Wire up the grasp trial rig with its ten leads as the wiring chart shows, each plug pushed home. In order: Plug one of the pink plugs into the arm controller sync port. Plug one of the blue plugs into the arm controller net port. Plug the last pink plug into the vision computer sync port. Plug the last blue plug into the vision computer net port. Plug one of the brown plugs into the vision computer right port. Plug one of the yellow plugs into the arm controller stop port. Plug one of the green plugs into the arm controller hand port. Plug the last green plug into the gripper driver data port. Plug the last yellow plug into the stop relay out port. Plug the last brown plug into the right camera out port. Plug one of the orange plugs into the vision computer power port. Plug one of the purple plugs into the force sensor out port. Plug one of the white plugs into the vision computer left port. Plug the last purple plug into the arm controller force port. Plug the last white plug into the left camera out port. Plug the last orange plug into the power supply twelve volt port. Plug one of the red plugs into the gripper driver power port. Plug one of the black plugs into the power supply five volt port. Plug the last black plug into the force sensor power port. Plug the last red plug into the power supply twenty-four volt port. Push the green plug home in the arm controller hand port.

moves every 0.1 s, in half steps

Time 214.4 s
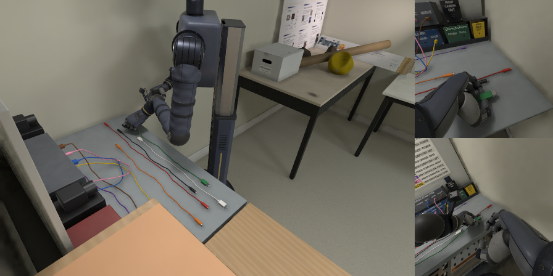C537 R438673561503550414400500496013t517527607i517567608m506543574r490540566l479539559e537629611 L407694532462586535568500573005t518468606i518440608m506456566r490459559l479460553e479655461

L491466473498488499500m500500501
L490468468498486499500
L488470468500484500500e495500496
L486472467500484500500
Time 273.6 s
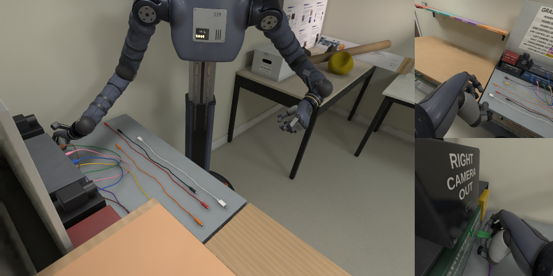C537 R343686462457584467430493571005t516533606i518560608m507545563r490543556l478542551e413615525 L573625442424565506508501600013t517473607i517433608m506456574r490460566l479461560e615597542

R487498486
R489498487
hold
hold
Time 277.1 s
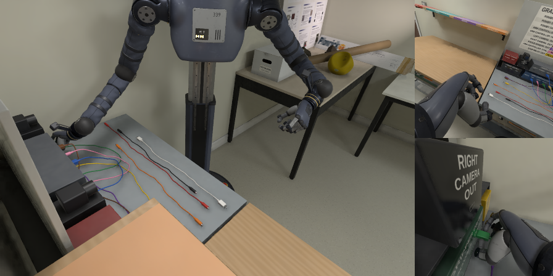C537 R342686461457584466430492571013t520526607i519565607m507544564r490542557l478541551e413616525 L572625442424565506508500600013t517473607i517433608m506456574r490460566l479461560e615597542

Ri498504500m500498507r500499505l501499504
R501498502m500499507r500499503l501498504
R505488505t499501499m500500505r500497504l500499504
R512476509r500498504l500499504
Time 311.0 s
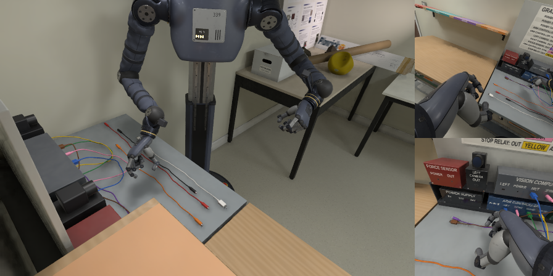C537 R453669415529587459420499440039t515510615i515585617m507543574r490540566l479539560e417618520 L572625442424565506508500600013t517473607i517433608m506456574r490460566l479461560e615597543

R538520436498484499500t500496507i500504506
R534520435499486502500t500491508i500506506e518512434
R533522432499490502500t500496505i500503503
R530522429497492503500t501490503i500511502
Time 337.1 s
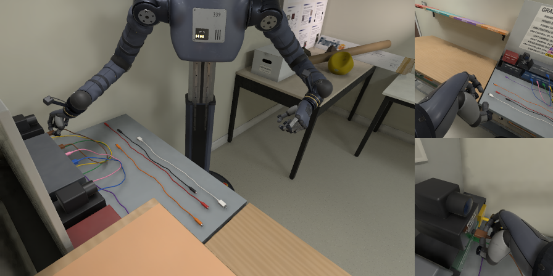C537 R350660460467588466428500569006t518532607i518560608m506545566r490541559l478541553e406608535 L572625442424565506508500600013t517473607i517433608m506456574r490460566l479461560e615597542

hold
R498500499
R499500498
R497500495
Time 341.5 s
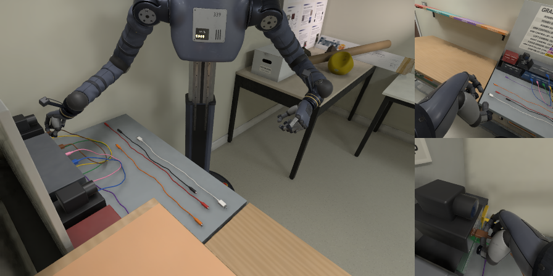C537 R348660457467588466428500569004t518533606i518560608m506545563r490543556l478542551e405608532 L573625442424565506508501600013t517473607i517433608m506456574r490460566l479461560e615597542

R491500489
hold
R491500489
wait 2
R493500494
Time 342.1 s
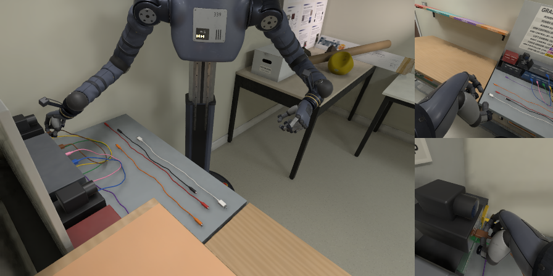C537 R348660457467588466428500569004t518533606i518560608m506545563r490543556l478542551e405609532 L573625442424565506508501600013t517473607i517433608m506456574r490460566l479461560e615597542

R497500497
R500500500
R503500503e496494505
R505500504
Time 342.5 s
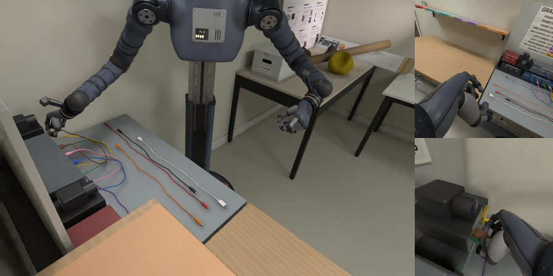C537 R348660458467588465428500569004t519533606i518559608m506545563r490543556l478542551e405608533 L572625442424565506508500600013t517473607i517433608m506456574r490460566l479461560e615597543

R505500504t502512495i503486492r500500499
R505500504t501513494i503485491
Rt501514493i503484490
hold
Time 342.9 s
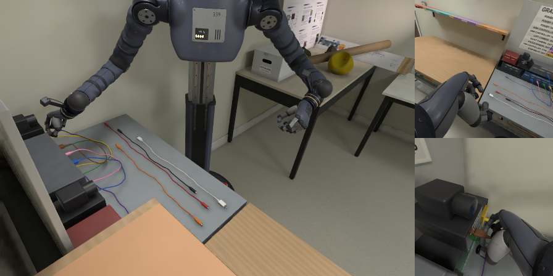C537 R348660458467588466428500569005t520532606i519559608m506545563r490543556l478542551e405608533 L572625442424565506508500600013t517473607i517433608m506456574r490460566l479461560e615597543

hold
hold
hold
Rt500511495i500487492
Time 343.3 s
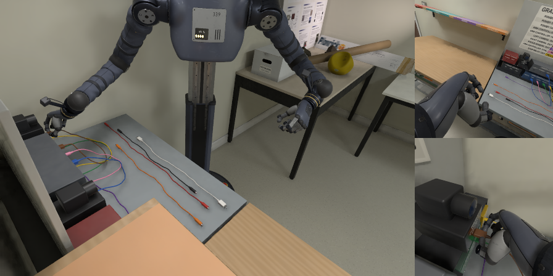C537 R348660458467588466428500569005t520532606i520559608m506545563r490543556l478542551e405608533 L572625442424565506508500600013t517473607i517433608m506456574r490460566l479461560e615597542

R500500500t500504499i500495498
Rt500499500i500501500
Rt500498500i501502500
Rt500497500i500503500
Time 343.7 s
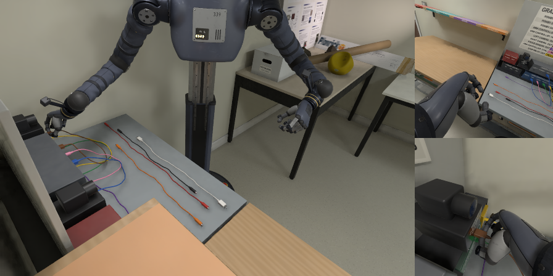C537 R348660458467588466428500569008t520530607i519562608m506545563r490543556l478542551e405608533 L572625442424565506508500600013t517473607i517433608m506456574r490460566l479461560e615597542

R500500500t500495501i501504500
Rt499493501i500507500m500499505r500498504l501498503
Rt498496499i499505499m500499506r500499504l500499503
Rt498499499i498503499m500501507r500498507l500499504
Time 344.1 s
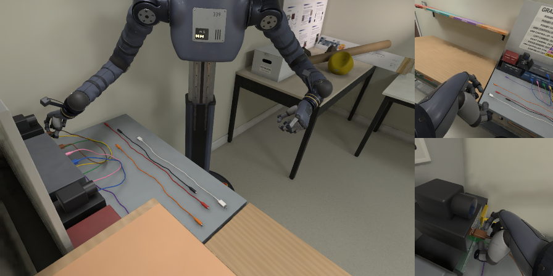C537 R348660458467588466428500569016t519524607i519568608m506544567r490542559l478541554e405608533 L572625442424565506508500600013t517473607i517433608m506456574r490460566l479461560e615597542

R500498500m500500506r500500504l500499502
R505490505t499501500m500500505r500500503l501498504
R511482511m500499504r500500502
R520474518500498500500r500500502l501499503
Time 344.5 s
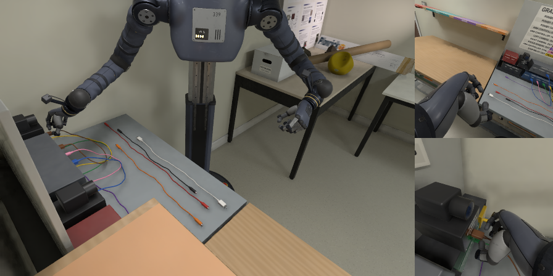C537 R350657460467588466427500569016t517525607i518568608m506544574r490541564l479539558e406607535 L572625442424565506508500600013t517473607i517433608m506456574r490460566l479461560e615597542

R532472521500496500500r500500502
R551478524500492500500r500500502l500500502e515488544
R565486526500488500500r500499501
R572494526498484501500r500499501
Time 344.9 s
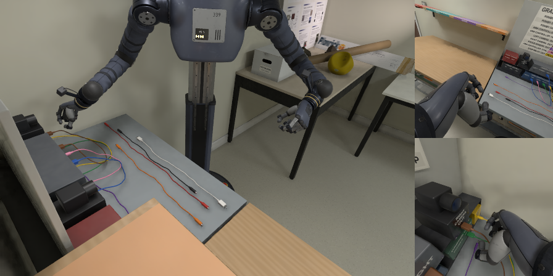C537 R362653465469588463423500563015t517525607i518568608m506543574r490541566l479539560e409605544 L572625442424565506508500600013t517473607i517433608m506456574r490460566l479461560e615597542

R571498521498484501500e528482549
R573500520498484499500
R574500518500482500500e523478544
R575502512500478500500
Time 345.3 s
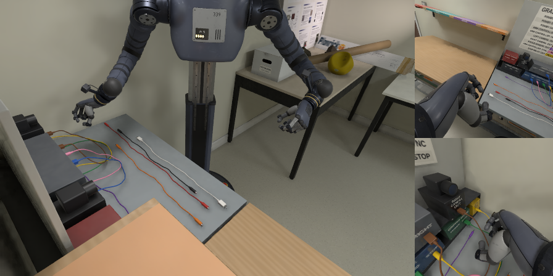C537 R378653469474587458415500552015t517525607i518568608m506543574r490540566l479539560e415601554 L572625442424565506508500600013t517473607i517433608m506456574r490460566l479461560e615597542

R578504503498476499500e516482531
R577504492498472499500
R573504483500470500500
R568506477500468500500e495492505
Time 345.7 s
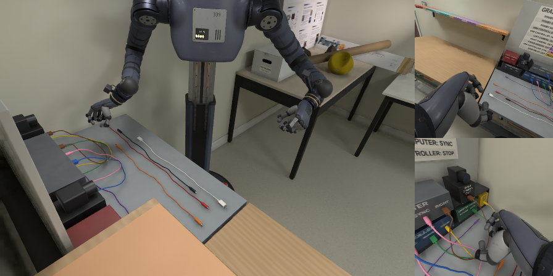C537 R395654467483587454406500533015t517525607i518568608m506543574r490540566l479539560e418598559 L572625442424565506508500600013t517473607i517433608m506456574r490460566l479461560e615597542

R563506474498468499500
R560506471498468499500
R560504471500468500500e486502490
R563506467501468498500
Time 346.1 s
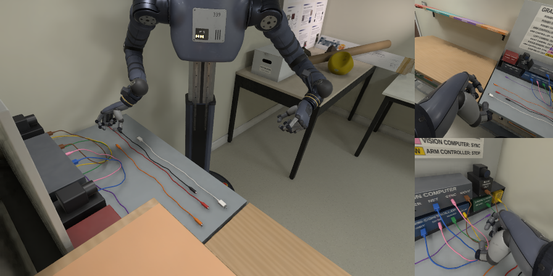C537 R409655461495587451400499509015t517525607i518568608m506543574r490540566l479539560e416598558 L572625442424565506508500600013t517473607i517433608m506456574r490460566l479461560e615597542

R563508466501468498500
R565508466500470500500e489514478
R566506464500470500500t500501500i500499500
R564508462500472500500
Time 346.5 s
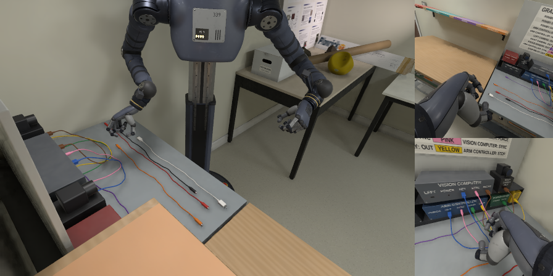C537 R424656453506587451401500487015t517526607i518568608m506543574r490540566l479539560e414601553 L572625442424565506508500600013t517473607i517433608m506456574r490460566l479461560e615597543

R561512459499474498500
R560514454499478498500
R559516452500480500500e508534455
R557516449500482500500t500501500
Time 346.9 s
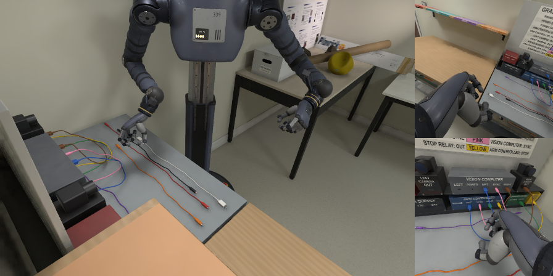C537 R438660443514587453404500470014t517526607i518567608m506543574r490540566l479539560e417608545 L572625442424565506508500600013t517473607i517433608m506456574r490460566l479461560e615597543

R556514447500482500500t500500499
R556514447501482498500t500503499i500497499m500500499r500500499l500500499
R555516449501482498500t499500500i499500500m500500501r500500499l501500500
R557516449500482500500t500502500i500498500m500500499l500500499e517528447
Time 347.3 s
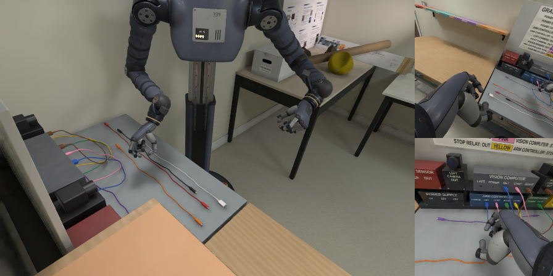C537 R451663431521587455409500458012t517528606i517566607m506543574r490540565l479539559e421616534 L572625442424565506508500600013t517473607i517433608m506456574r490460566l479461560e615597543

R557516449500482500500i500500501m500500501r500500501l500501500
R557516449500484500500i500498499m500500499r500501500
R557516451500484500500t500499500i500499500m500500501r500500501l500500501
R557518451501482498500t500500501e519516447
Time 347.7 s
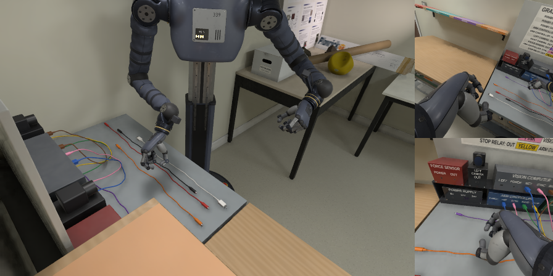C537 R464667420526587458415500447011t517528606i518565607m506543574r490540566l478539560e427621523 L572625442424565506508500600013t517473607i517433608m506456574r490460566l479461560e615597543

R557520449501482498500
R557520449498484499500
R557520449498486499500t500500499e527512445
R555520451501490498500t500501499e515506431
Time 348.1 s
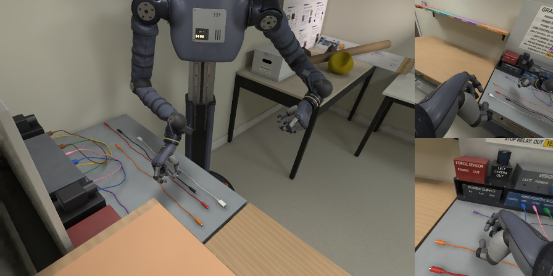C537 R477672409531587461422500437010t517529607i517565608m506543574r490540566l478539560e433624511 L572625442424565506508500600013t517473607i517433608m506456574r490460566l479461560e615597542

R555522451499492498500e503502420
R554524453498492499500e510498424
R556526453498492499500
R558526454499494498500
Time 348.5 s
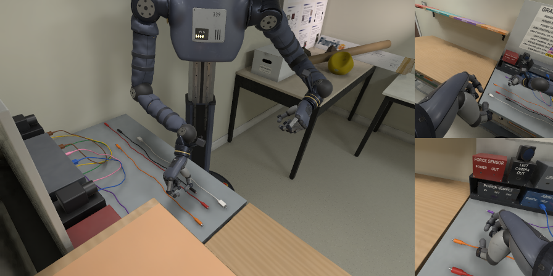C537 R489677399534586462426500433010t517529606i517565608m506543575r490540566l478539560e437624495 L572625442424565506508500600013t517473607i517433608m506456574r490460566l479461560e615597543

R556528453499494498500
R554532455
R550536460499496498500e549490449
R535540470
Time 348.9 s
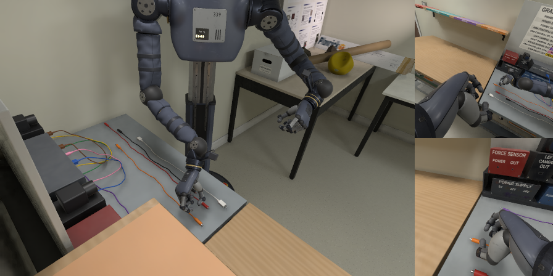C537 R501685389537585462428500431010t517529606i517565608m506543575r490540566l478539560e449623484 L573625442424565506508500600013t517473607i517433608m506456574r490460566l479461560e615597543

R517542482500498500500
R508536494
R501526498
R499514502
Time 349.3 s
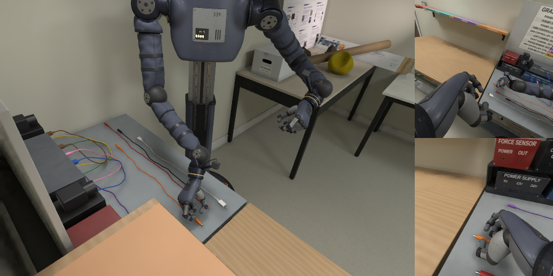C537 R502692388537585462428500430010t517529606i517565608m506543575r490540566l478539560e454621480 L572625442424565506508500600013t517473607i517433608m506456574r490460566l479461560e615597543

hold
hold
R498500499
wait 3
R498502499
R497506497
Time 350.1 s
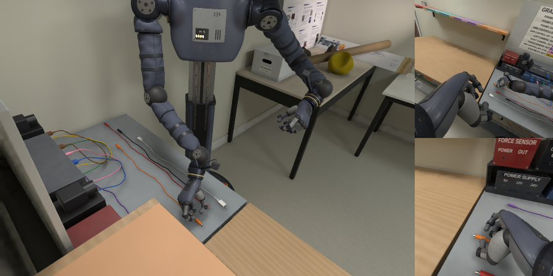C537 R502692388537585462428500430010t517529606i517565608m506543575r490540566l478539560e454621480 L572625442424565506508500600013t517473607i517433608m506456574r490460566l479461560e615597542

R497508495
R497508495
R497510497
R496512499
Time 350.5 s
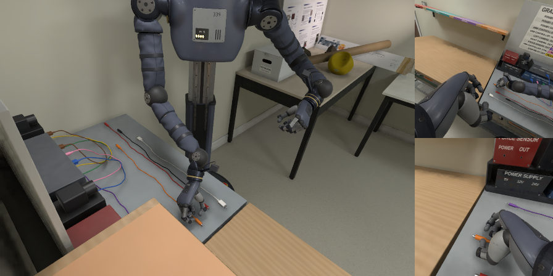C537 R502694387537585462428500430010t517529606i517565608m506543575r490540566l478539560e455621479 L572625442424565506508500600013t517473607i517433608m506456574r490460566l479461560e615597542

R498512499
R499512502
R499510502498500499500
R500508500
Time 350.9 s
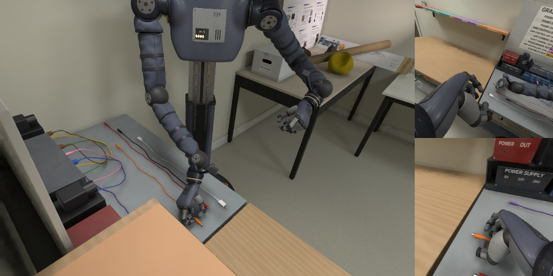C537 R501697387537585462428500430010t517529606i517565608m506543575r490540566l478539560e456620478 L572625442424565506508500600013t517473607i517433608m506456574r490460566l479461560e615597543

R502506501e494498490
R500506500
hold
R500504500e496496493
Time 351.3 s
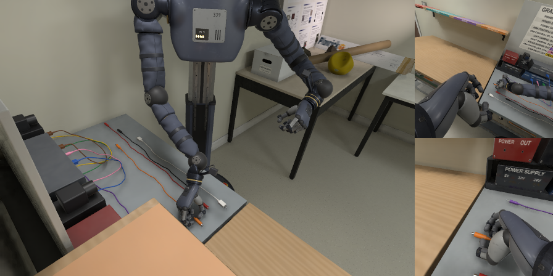C537 R501698387537585462428500430010t517529606i517565608m506543575r490540566l478539560e455620476 L572625442424565506508500600013t517473607i517433608m506456574r490460566l479461560e615597542

R500504500
R498504499
R500504500
R500502500
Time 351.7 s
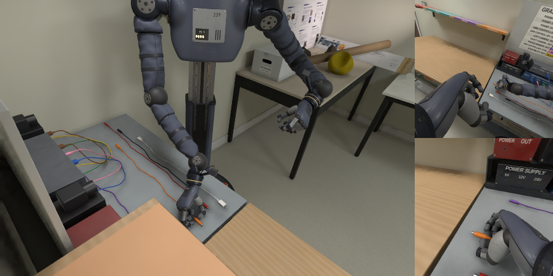C537 R501699387537585462428500430010t517529606i517565608m506543575r490540566l478539560e455620475 L572625442424565506508500600013t517473607i517433608m506456574r490460566l479461560e615597542

R500502500
hold
R500504500
hold
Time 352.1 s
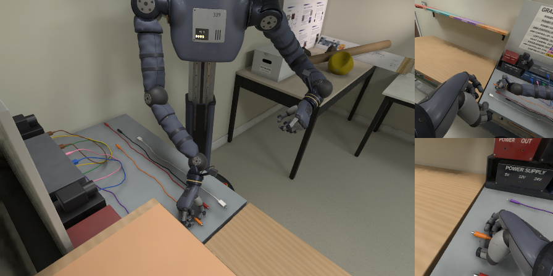C537 R501699387537585462428500430009t517530606i518565607m506543575r490540566l478539560e456620475 L572625442424565506508501600013t517473607i517433608m506456574r490460566l479461560e615597542

R500500500t500499501
hold
hold
hold
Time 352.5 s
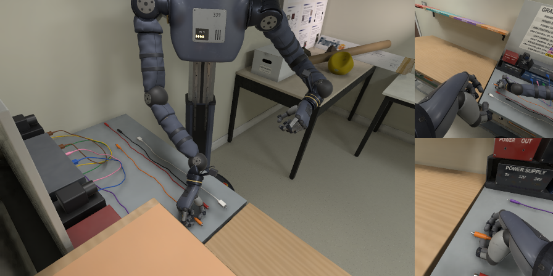C537 R501699387537585462428500430010t518529606i517565608m506543575r490540566l478539560e456620475 L572625442424565506508500600013t517473607i517433608m506456574r490460566l479461560e615597542

hold
hold
hold
hold
R500502500t500505500i501495500
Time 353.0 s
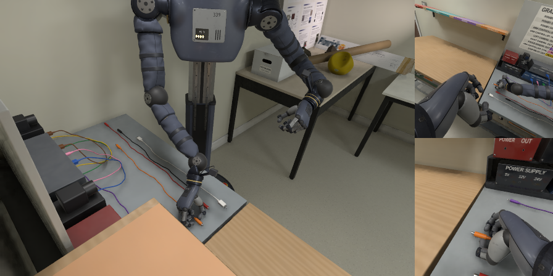C537 R501699387537585462428500430010t518529606i517565608m506543575r490540566l478539560e456620475 L572625442424565506508500600013t517473607i517433608m506456574r490460566l479461560e615597542

hold
hold
Ri500495500
Ri500495500
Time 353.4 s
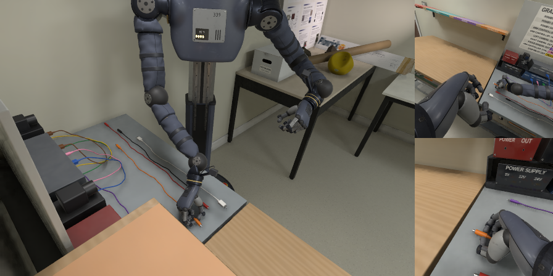C537 R501699387537585462428500430002t518534606i518559608m506543575r490540566l478539560e456620475 L572625442424565506508500600013t517473607i517433608m506456574r490460566l479461560e615597542

Rt499501500i500495500
Rt499500499i500498499m500500499r500500499l500500499
Rt500503498i501496498m500500497r500500497l501501498
Rt500505498i501495498l501500497
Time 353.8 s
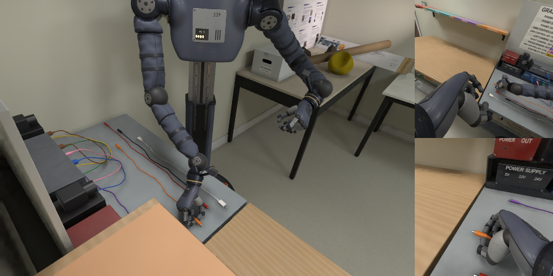C537 R501700387537585462428500430001t518534606i519557607m506543573r490540565l479539559e456620475 L572625442424565506508500600013t517473607i517433608m506456574r490460566l479461560e615597542

Ri501495498m500500497r500500497l501501497
Rm500500497r500500497
R500500500m500500497r500500497l500500498
R500496500t500503499i500497499m500500497r500500497l500500498
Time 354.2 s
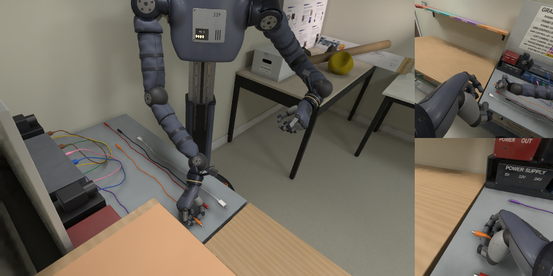C537 R501699387537585462428500430000t518534606i519556608m506543569r490540561l479540556e456620475 L572625442424565506508500600013t517473607i517433608m506456574r490460566l479461560e615597542

R499490502t500502499m500500497l500500498
R498478501i500498499m500501498r500501499
R493468502500502500500
R488462507502506501500m500500501
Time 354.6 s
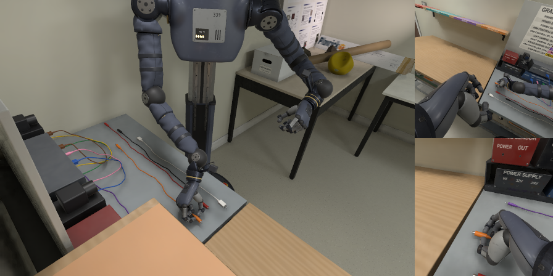C537 R500694387536585462427500431001t517534606i518557608m507544567r490541560l479540554e453621477 L572625442424565506508500600013t517473607i517433608m506456574r490460566l479461560e615597542

R485456510502512501500
R483454510502516501500
R481454507502516501500i501496498
R479454509502518501500t500503499m500500499
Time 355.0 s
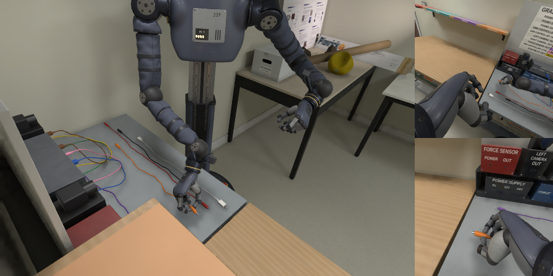C537 R496684389532586459420501440001t517534606i519557608m507544568r490541560l479540554e449622482 L572625442424565506508500600013t517473607i517433608m506456574r490460566l479461560e615597542

R476456510501520502500r500501499l500501499e493504511
R474458512501520502500t501504498i501495497m500501498r500501498
R472458513502520501500t501505498m500501498l500501498
R469460514500522500500m500500497r500501498
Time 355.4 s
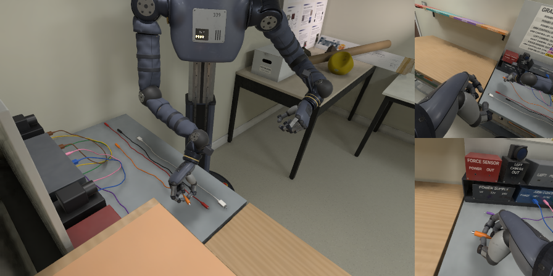C537 R490674392524586456412501453001t518534606i519556608m507545565r490542558l478541552e448623485 L572625442424565506508500600013t517473607i517433608m506456574r490460566l479461560e615598542

R465462513499522502500m500500497l500501498
R463466513502524501500r499501498
R459470512502526501500e491500502
R459474514500526500500e479498494
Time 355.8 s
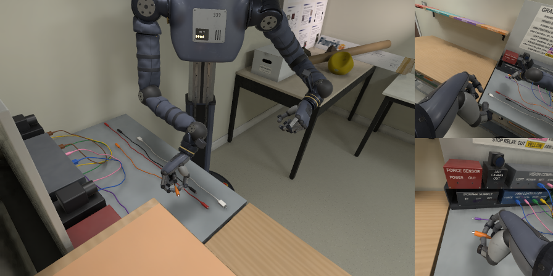C537 R481667395515587453404501470001t518534606i519556608m507544563r490543556l478542551e447624487 L572625442424565506508500600013t517473607i517433608m506456574r490460566l479461560e615598542

R456476515499524502500
R456478515499524502500e489500503
R456478515500526500500t500503499i500497499m500500501l500500501
R457478513500526500500m500500502r500500501l501499501
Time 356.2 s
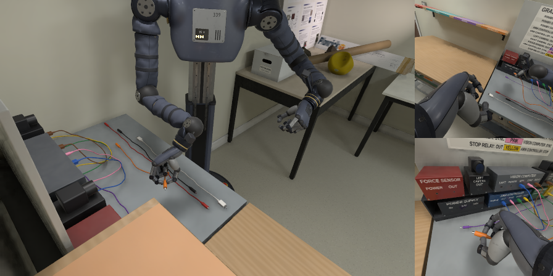C537 R471662398506587450401500489001t517534606i519556608m507544563r489543556l478542551e444624488 L572625442424565506508500600013t517473607i517433608m506456574r490460566l479461560e615598542

R459480514502526501500t500502499i500498499m500500503r500499502l501499502
R459482514502526501500m500500503r500499503l501499502
R456480515500526500500m500500503l500499502
R453482514500526500500r500500502
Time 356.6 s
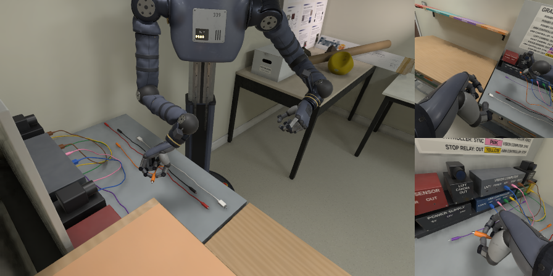C537 R461658401496587451400501508001t517534606i518557608m507544567r490542559l478540554e444624489 L572625442424565506508500600013t517473607i517433608m506456574r490460566l479461560e615598542

R453486514500524500500e492498500
R455492515499524502500
R452496516499524502500
R452500518500522500500
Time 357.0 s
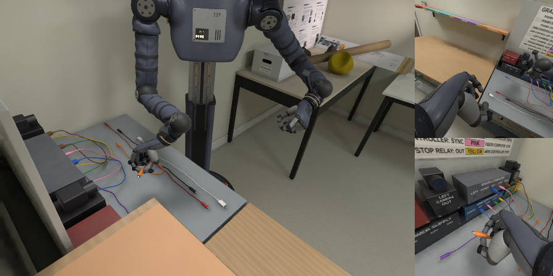C537 R450656404487587452403500526001t517534606i518557608m507544567r490542560l478540554e443624490 L572625442424565506508500600013t517473607i517433608m506456574r490460566l479461560e615597543

R450502515500520500500
R448502515500520500500
R446502516502522501500
R446504514502522501500
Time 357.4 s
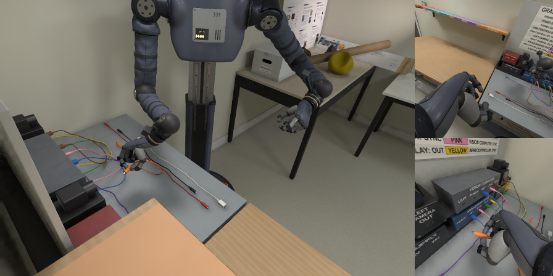C537 R439657408480587455409500541001t517534606i518557608m507544567r490542560l478540554e441624492 L572625442424565506508500600013t517473607i517433608m506456574r490460566l479461560e615597542

R449506513499520502500
R451506513499520502500
R451504513500520500500
R451504512502520501500
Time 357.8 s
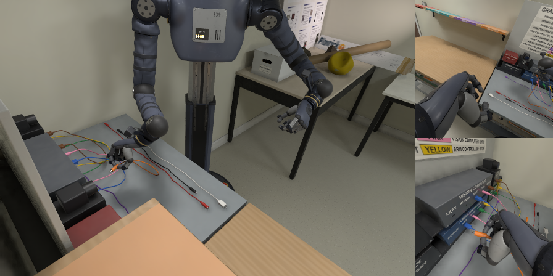C537 R427658411473587458416500555001t517534606i518557608m507544567r490542560l478540554e439624493 L572625442424565506508500600013t517473607i517433608m506456574r490460566l479461560e615597542

R450504509502518501500
R449504503501516502500
R448504500503514503500
R449504496507512504500
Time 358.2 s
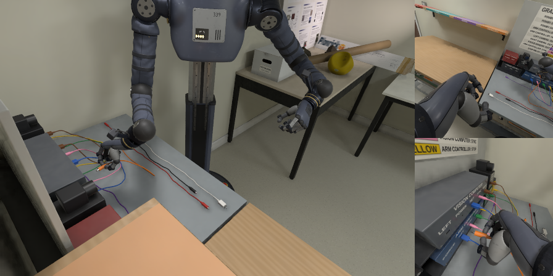C537 R416659412467587464423497564001t517534606i518557608m507544567r490542560l478540554e437624491 L572625442424565506508500600013t517473607i517433608m506456574r490460566l479461560e615597542

R450508495507510504500
R455508492507506504500
R462506494507504504500
R470504496505504504500
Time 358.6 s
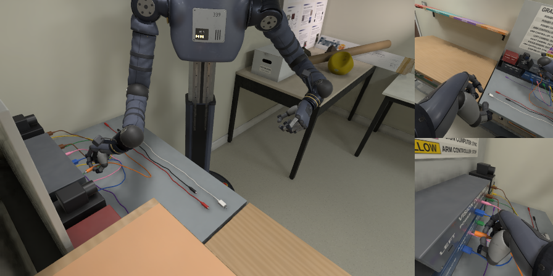C537 R406661410463588471427491567001t517534606i518557608m507544567r490542560l478540554e434622487 L572625442424565506508500600013t517473607i517433608m506456574r490460566l479461560e615597542

R480502497
R488502499502502501500
hold
hold
